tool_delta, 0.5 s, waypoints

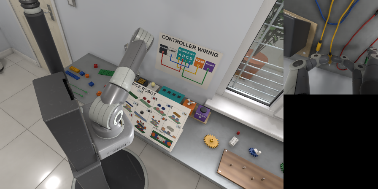R -45 961 1081, 0 100 0, -98 0 22, 4, tips 0 -16 158, 30 114 165, 0 11 160, -30 115 165. Base. Camera 992, 3 73 68, 100 -5 0

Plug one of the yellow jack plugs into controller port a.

R500500482500500501496t500508496i500487508m500488494r500489507 B500500500
